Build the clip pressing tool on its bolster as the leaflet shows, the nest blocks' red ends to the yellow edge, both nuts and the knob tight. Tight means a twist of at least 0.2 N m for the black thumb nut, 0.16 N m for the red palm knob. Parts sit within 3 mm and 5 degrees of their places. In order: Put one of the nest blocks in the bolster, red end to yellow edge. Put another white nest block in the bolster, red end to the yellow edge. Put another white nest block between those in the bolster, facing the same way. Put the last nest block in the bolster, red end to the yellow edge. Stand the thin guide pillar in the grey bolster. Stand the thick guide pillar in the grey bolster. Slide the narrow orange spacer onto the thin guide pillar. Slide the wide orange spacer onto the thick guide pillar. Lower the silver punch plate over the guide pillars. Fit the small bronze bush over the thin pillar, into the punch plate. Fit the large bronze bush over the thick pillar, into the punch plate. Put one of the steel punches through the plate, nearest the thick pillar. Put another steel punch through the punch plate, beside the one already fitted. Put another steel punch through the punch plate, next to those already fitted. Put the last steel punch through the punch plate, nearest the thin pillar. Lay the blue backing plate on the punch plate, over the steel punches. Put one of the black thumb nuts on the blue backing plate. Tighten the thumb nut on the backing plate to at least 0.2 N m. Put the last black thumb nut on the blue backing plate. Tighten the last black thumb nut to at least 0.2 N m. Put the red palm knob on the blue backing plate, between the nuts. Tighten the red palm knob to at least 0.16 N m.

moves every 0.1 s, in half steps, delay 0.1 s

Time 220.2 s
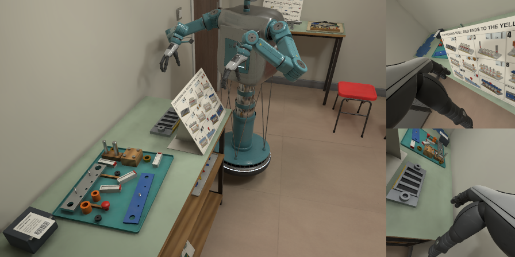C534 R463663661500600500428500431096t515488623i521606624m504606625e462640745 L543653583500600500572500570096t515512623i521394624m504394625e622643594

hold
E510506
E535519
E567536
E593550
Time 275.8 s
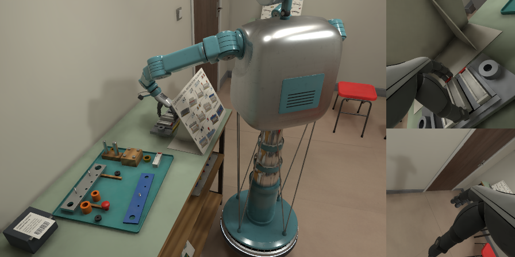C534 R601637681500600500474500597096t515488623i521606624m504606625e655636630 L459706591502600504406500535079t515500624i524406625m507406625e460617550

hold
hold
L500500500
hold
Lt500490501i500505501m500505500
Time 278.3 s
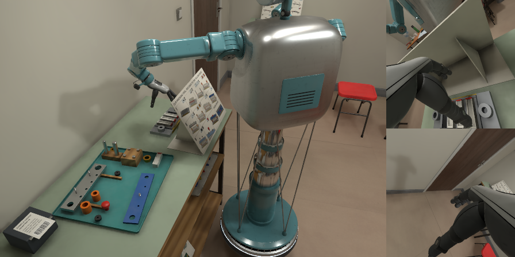C534 R601637681499600500474500597096t515488623i521606624m504606625e655636630 L457674569500600502401501486096t515509624i524397625m507397625e458588516

L490460373498424499500e573418397
L489480370498420499500e584462390
L491496369497418497500e599494385
L495522383497424497500e587518406
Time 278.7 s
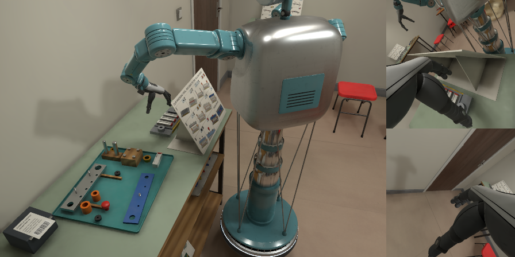C534 R601637681499600500474500597096t515488623i521606624m504606625e655636630 L455664543500600502424501435096t515509624i524397625m507397625e473571493

L494560405497440500500e558540439
L494594431497456500500e529568461
L492614450497468500500e509580479
L493620461499474502500e510594485
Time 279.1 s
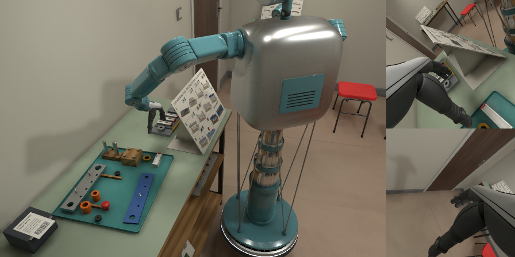C534 R601637681499600500474500597096t515488623i521606624m504606625e655636630 L454676522500600501461501408096t515509624i524397625m507397625e487580477

L495618465499478502500e513604490
Re500500500 L497604469499480502500e519598495
L498580477499484502500e514572501
L499552486497490500500e510546503
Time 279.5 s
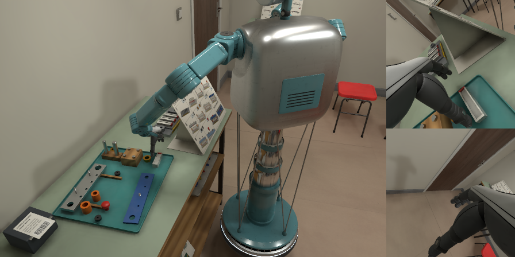C534 R601637681499600500474500597096t515488623i521606624m504606625e655636630 L453700514500600501478501402096t515509624i524397625m507397625e490602475

L499524494e503520503
Le499502502
L500498500500500500500
hold
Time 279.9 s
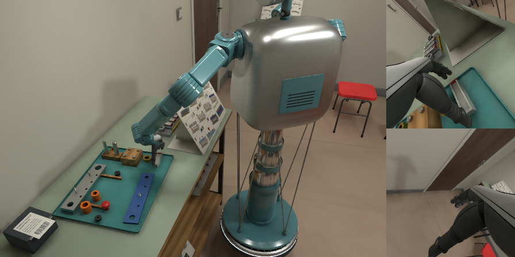C534 R601637681500600500474500597096t515488623i521606624m504606625e655636630 L453707513500600499483499402096t515509624i524397625m507397625e491608476

hold
L502512501
L502524501e514532501
L500526500502500501500e513534503
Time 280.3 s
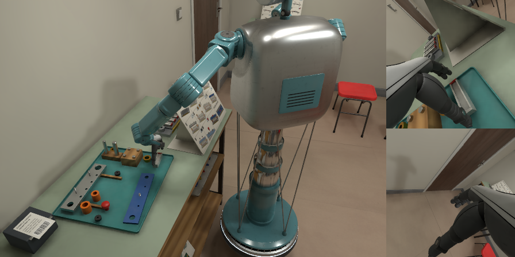C534 R601637681499600500474500597096t515488623i521606624m504606625e655636630 L453708513500600500483500402096t515509624i524397625m507397625e491608476

L498522499
hold
hold
L500500500
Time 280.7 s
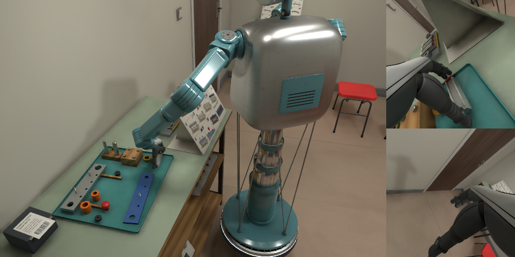C534 R601637681499600500474500597096t515488623i521606624m504606625e655636630 L453713513500600500483500402096t515509624i524397625m507397625e492614477

hold
Lt500496500i500504500m500504500
Lt500494500i500506500m500506500
Lt500494500i500506500m500506500
Lt500495500i500506500m500506500
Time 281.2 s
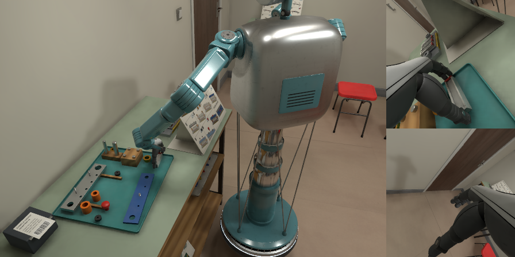C534 R601637681500600500474500597096t515488623i521606624m504606625e655636630 L453713513500600500483500402088t515504624i524402625m507401625e492614477

Lt500494500i500506500m500506500
Lt500494500i500506500m500506500
Lt500495501i500502501m500501501
Lt500489501i499504501m500503500
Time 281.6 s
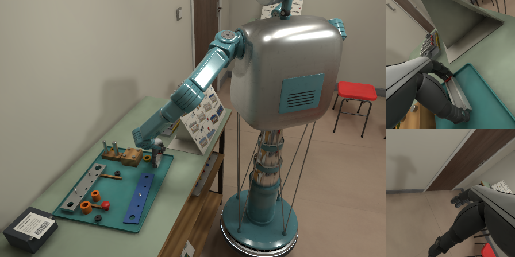C534 R601637681500600500474500597096t515488623i521606624m504606625e655636630 L453713513500600500483500402081t515502624i524407625m507406625e492614477

Lt500482501i499508501m499507500
Lt501482501i499509501m499509500
Lt501482501i499510501
hold
L500496500
L500488500
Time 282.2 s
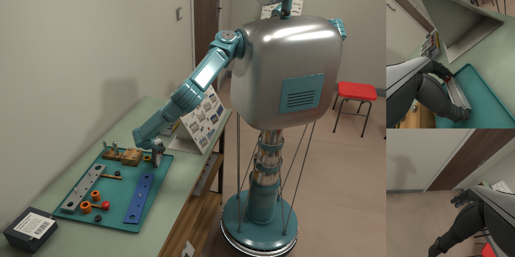C534 R601637681500600500474500597096t515488623i521606624m504606625e655636630 L453712513500600500483500402079t515500624i523406626m506406625e492614477

L500474500
L502464501
L502472501
hold
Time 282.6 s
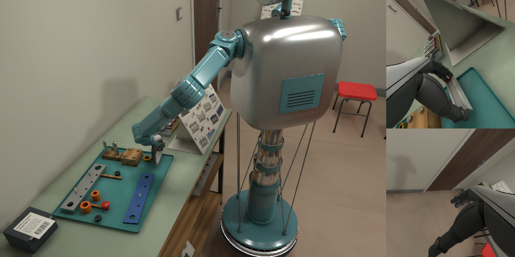C534 R601637681500600500474500597096t515488623i521606624m504606625e655636630 L453707513499600500483500402079t515500624i523406626m506406625e493610475

hold
Li500511500m501503499
L500496500
L501474508500504500500
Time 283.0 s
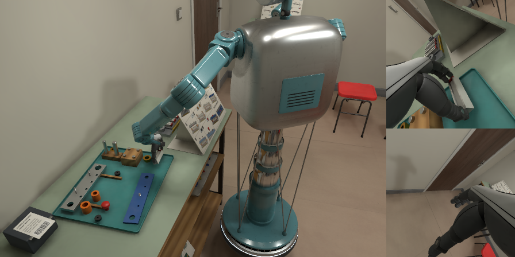C534 R601637681500600500474500597096t515488623i521606624m504606625e655636630 L453706513500600500483500402077t515499625i525405625m507410625e493609475

L502448520500510500500
L503418531500514500500
L505394538501518498500e490416497
L506384541501520498500e493418499
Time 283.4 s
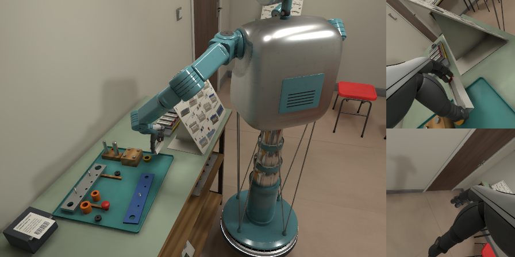C534 R601637681500600500474500597096t515488623i521606624m504606625e655636630 L454690518499600500473500404077t515499625i525405625m507409625e492595473

L507384542501522498500e499426502
L506386541501522498500e498434506
L508394548501526498500
L510426573503538497500
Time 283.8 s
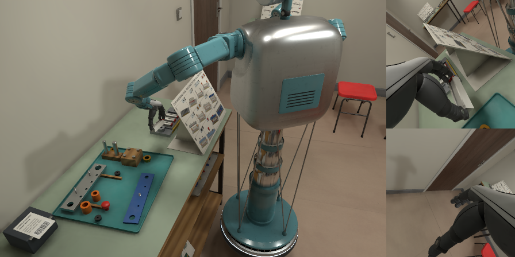C534 R601637681500600500474500597096t515488623i521606624m504606625e655636630 L455668526500600500460500409077t515499625i525405625m507409625e492583474

L513462598504550498500
L514498612504556498500
L515522615504556498500i498512501
L515538615504556498500
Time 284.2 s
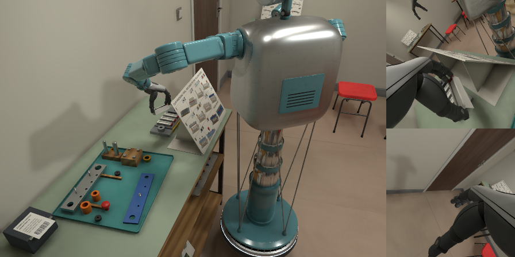C534 R601637681500600500474500597096t515488623i521606624m504606625e655636630 L458663550502600502426503433077t515499625i525405625m507409625e475583487

L516548614504556501500
L516554611504556501500
L514554612504556501500
L513556611504554501500
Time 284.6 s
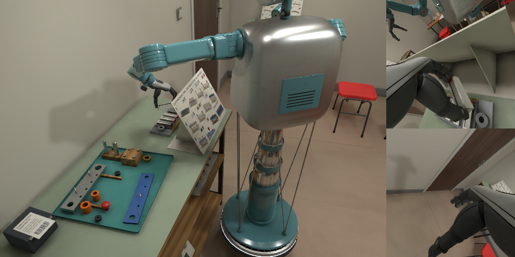C534 R601637681500600500474500597096t515488623i521606624m504606625e655636630 L462674574504600504405505470076t515499625i524405625m507409625e459592513

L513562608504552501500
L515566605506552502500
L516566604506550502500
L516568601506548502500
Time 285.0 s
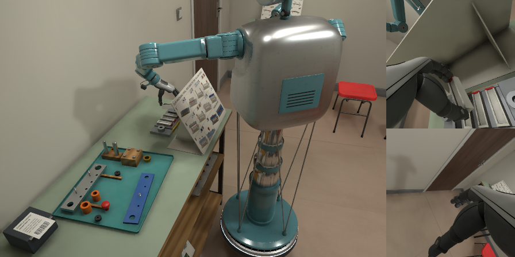C534 R601637681500600500474500597096t515488623i521606624m504606625e655636630 L464686595505600506400505504076t515499625i524405625m507409625e455599538

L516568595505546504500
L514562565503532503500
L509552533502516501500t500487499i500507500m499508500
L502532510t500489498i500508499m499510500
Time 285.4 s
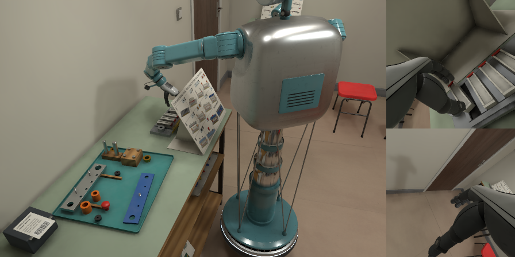C534 R601637681500600500474500597096t515488623i521606624m504606625e655636630 L467700611507600506405504531054t516484625i523417626m507413625e463612566

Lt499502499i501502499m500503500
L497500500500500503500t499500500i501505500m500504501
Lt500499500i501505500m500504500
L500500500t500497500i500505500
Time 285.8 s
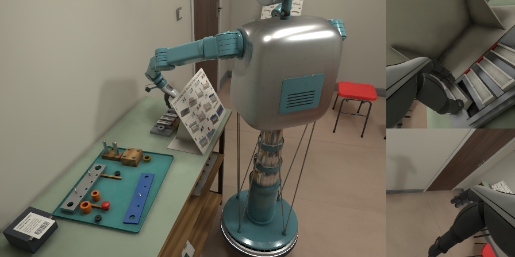C534 R601637681500600500474500597096t515488623i521606624m504606625e655636630 L467703612506600506405503533043t515480624i524423625m506420625e465615569

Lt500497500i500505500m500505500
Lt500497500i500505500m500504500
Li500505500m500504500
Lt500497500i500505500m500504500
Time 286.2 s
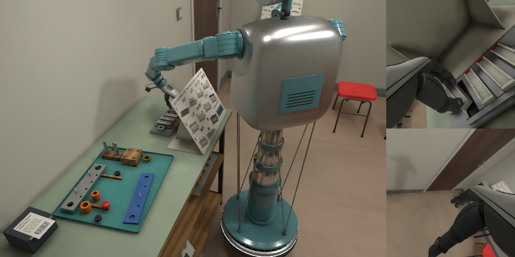C534 R601637681499600500474500597096t515488623i521606624m504606625e655636630 L467703612505600506405503532033t515476624i524430625m506426625e465615569

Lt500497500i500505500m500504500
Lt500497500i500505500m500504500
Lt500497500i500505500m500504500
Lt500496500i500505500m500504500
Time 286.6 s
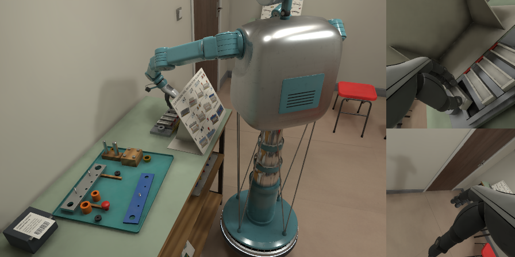C534 R601637681500600500474500597096t515488623i521606624m504606625e655636630 L467703612505600506405503532023t515472624i524437625m506432625e465615569

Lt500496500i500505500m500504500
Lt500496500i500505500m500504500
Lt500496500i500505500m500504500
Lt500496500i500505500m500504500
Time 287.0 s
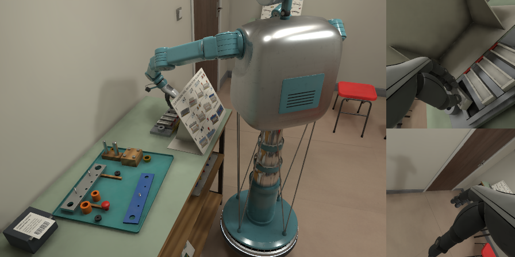C534 R601637681500600500474500597096t515488623i521606624m504606625e655636630 L467703612505600506405503532014t516468624i524442626m506436625e465615569

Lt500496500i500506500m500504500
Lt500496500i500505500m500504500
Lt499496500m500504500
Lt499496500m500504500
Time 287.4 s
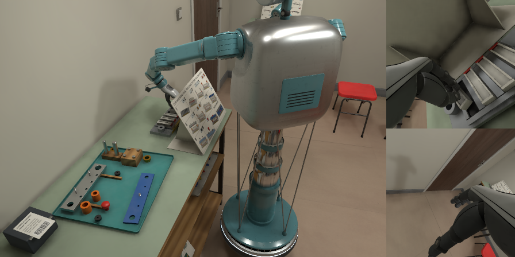C534 R601637681500600500474500597096t515488623i521606624m504606625e655636630 L467703612505600506405503532004t516463624i524448626m506441625e465615569

L502498501500498500500t500505500i500487501m500497500
L504496501499494502500t500512500i500484501m500490500e496490499
L504496501496492502500t500517500i500483500m500484500
L504496501496490502500t500518500i499482499m500483500
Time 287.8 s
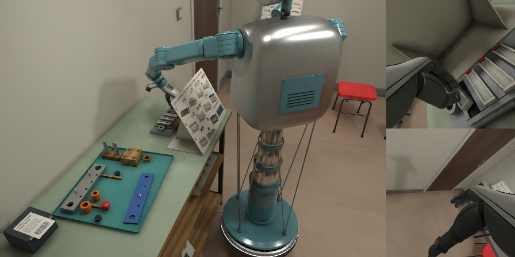C534 R601637681499600500474500597096t515488623i521606624m504606625e655636630 L468702612504600505404503529023t515472624i524435626m506433625e465614569

L507496501497490500500t500518500i500481499m500482500
L507496501497490503500t500519500i500481499m500483500
L507496501497490503500t500519500i500482500m500483500
L507496501496490502500t500518500i500484500m500483500
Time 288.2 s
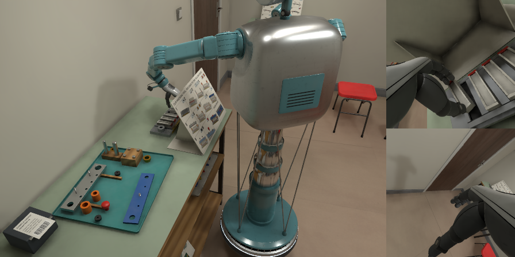C534 R601637681500600500474500597096t515488623i521606624m504606625e655636630 L469701612502600504403502522063t515492625i524414626m506414625e464613567

L506496502496490502500t500514499m500486500
L506496502497490503500i500493500
L504496501499490502500i500496500
L506496499497490500500
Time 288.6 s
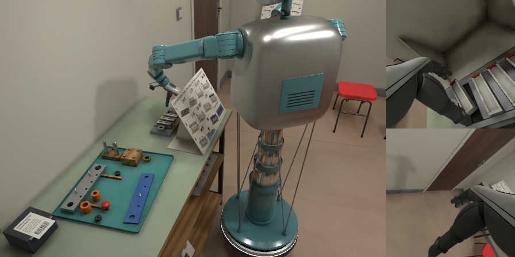C534 R601637681500600500474500597096t515488623i521606624m504606625e655636630 L470701613501600502401500515095t515508624i524398626m506398625e463612566

L506496499497492500500
L503498500499496502500
hold
hold
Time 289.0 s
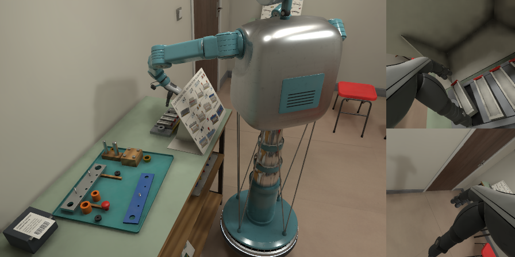C534 R601637681499600500474500597096t515488623i521606624m504606625e655636630 L471700612500600500401500511096t515509624i524398626m506397625e462611565

L499518502
L499534502
L500536500
L498528499
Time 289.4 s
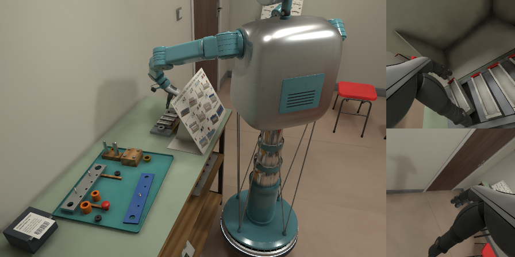C534 R601637681500600500474500597096t515488623i521606624m504606625e655636630 L471705612500600500401500511096t515509624i524398626m506397625e463613566

L500516500
hold
hold
hold
Lt500493501i500503500m500505500
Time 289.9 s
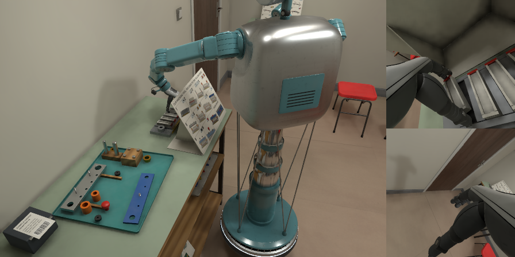C534 R601637681500600500474500597096t515488623i521606624m504606625e655636630 L471707612500600500401500511096t515509624i524398626m506397625e465616567

Li500503500
Lt500494500i500501499m500505500
Lt500501500i500495499m500505500
Li500493498m500505500
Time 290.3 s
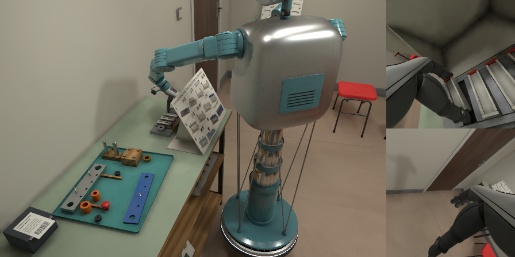C534 R601637681499600500474500597096t515488623i521606624m504606625e655636630 L471707612500600500401500511086t515503624i524403627m506403625e465616567

Lm500505500
Lm500505500
Lm501500500
Lt500492501i500502500m500503500
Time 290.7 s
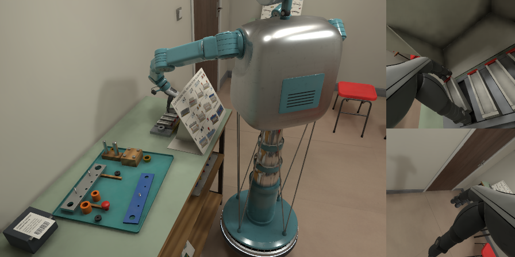C534 R601637681499600500474500597096t515488623i521606624m504606625e655636630 L471707612500600500401500511088t515506625i524398626m506408625e465616567

Lt500483502i500506502m500507500
Lt501477502i500508502m500511499
Lt500480501m500512499
Li500505501m500513499
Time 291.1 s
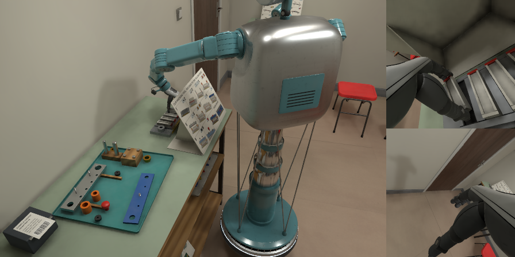C534 R601637681500600500474500597096t515488623i521606624m504606625e655636630 L471707612500600500401500511080t516500625i524403627m506407625e465616567

Lm500514499
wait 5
L500498500
L499492502
L499480502
L500464500e485470490
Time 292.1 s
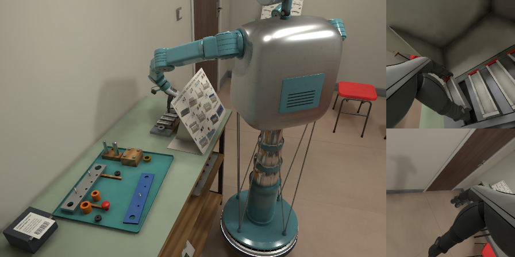C534 R601637681500600500474500597096t515488623i521606624m504606625e655636630 L471706613500600500401500511080t516500625i524404627m506407625e465616567

L501464498
L500480500
hold
L500500500
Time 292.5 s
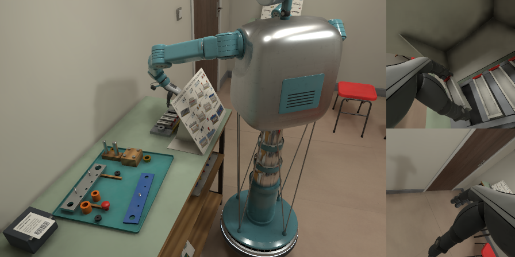C534 R601637681499600500474500597096t515488623i521606624m504606625e655636630 L471701613500600500401500511080t516500625i524404627m506407625e462611565

hold
L497502497500508500500
L488508496500524500500
L481512495500534500500
L479514494500536500500
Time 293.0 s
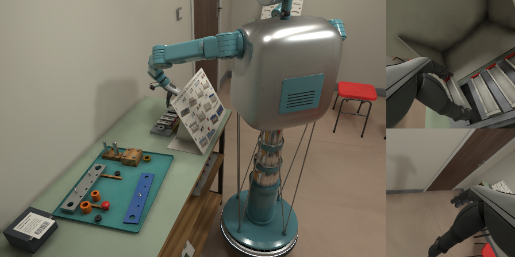C534 R601637681499600500474500597096t515488623i521606624m504606625e655636630 L470701612500600500402500518080t516500625i524404627m506407625e463612567

L487510494500526500500
L494504498499512502500
hold
hold
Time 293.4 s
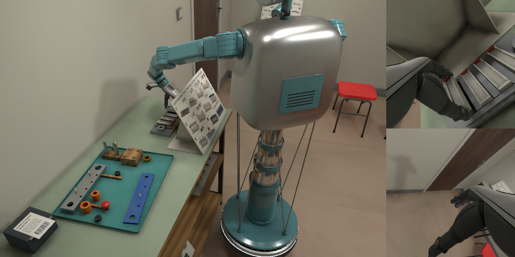C534 R601637681500600500474500597096t515488623i521606624m504606625e655636630 L467703611500600500407500536080t516500625i524404627m506407625e466615572

hold
L498512499502500501500
L497524497503500500500
L497526500503500500500
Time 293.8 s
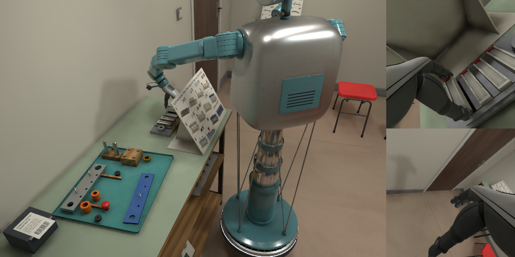C534 R601637681499600500474500597096t515488623i521606624m504606625e655636630 L467705611500600501407499537080t516500625i524404627m506407625e467616572

L499522502
L502512501
hold
hold
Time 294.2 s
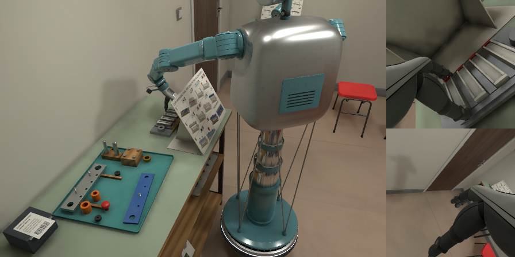C534 R601637681499600500474500597096t515488623i521606624m504606625e655636630 L466709611500600502407499537080t516500625i524404627m506407625e469619573

L498500499
Lt499487501i500503501m500510500
Lt500496500i500501500m500504500
L500500500t500501500i500499500m500499500
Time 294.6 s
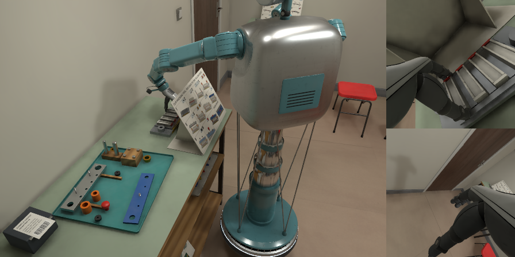C534 R601637681499600500474500597096t515488623i521606624m504606625e655636630 L466709611500600502407499536080t516500625i524403627m506406625e469619573

Lt500501500m500499500
Lt500501501i500498500m500498500
Lt500501501m500498500
Lt500502500m500497500
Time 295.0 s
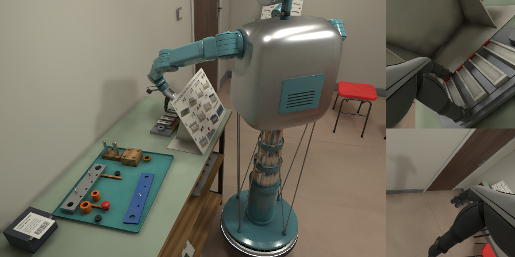C534 R601637681499600500474500597096t515488623i521606624m504606625e655636630 L466709611500600501407499536085t515503625i524402627m506405625e469619573

Lt500501500m500498500
L500498500
L499484502t500502500i500498500m500495500
L499464502t500503499i500497499
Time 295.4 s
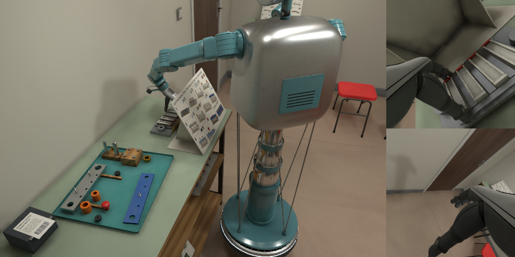C534 R601637681500600500474500597096t515488623i521606624m504606625e655636630 L466707611500600502407499537089t515505625i524401626m506401626e468618573

L499446502t500503499e477458484
L499436502497500500500t500502499i500497499e478452482
L500442500e481462485
L501458498t500502500
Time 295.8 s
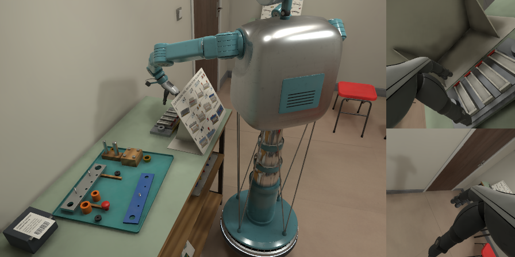C534 R601637681499600500474500597096t515488623i521606624m504606625e655636630 L466697611499600501407499537093t515508624i524401627m506398626e464611570

L500478500
hold
Li500497499
L502500501
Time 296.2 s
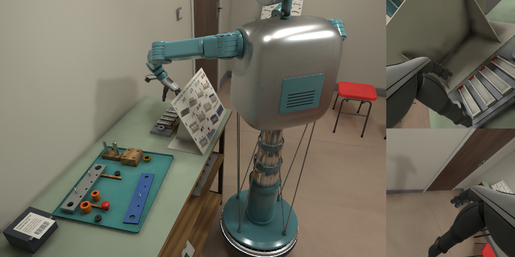C534 R601637681500600500474500597096t515488623i521606624m504606625e655636630 L466693611499600500407499537095t515509624i524401626m506398626e462607568

B499501501
B494506510
B484514527
B473522544
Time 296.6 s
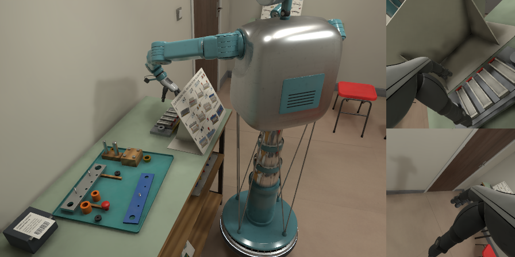C534 R597638680499600500472500596096t515488623i521606624m504606625e653636630 L464692607499600500406499535095t515509624i523400626m506398626e462607565

B466528555
B464530558
B466528555
B472522545
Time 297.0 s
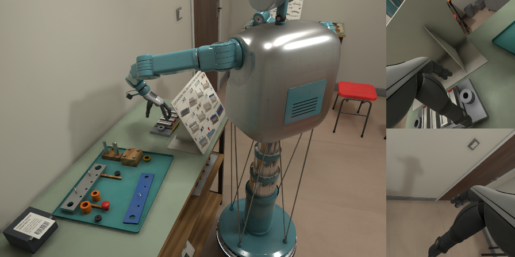C534 R566637660500600500456500590096t515488623i521606624m504606625e632636622 L447693566499600500402499518095t515509624i523400626m506398626e453607528

B483514529
B494505511
hold
L502500506
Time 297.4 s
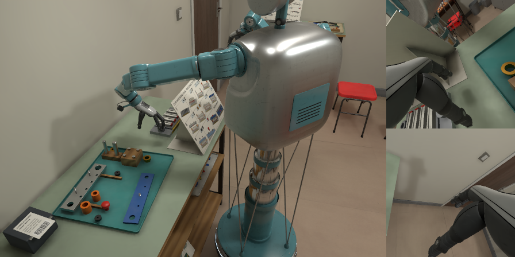C534 R555637650500600500450499586096t515488623i521606624m504606625e620636615 L443693547500600501401499511095t515509624i523400626m506398626e451607505

hold
hold
hold
hold
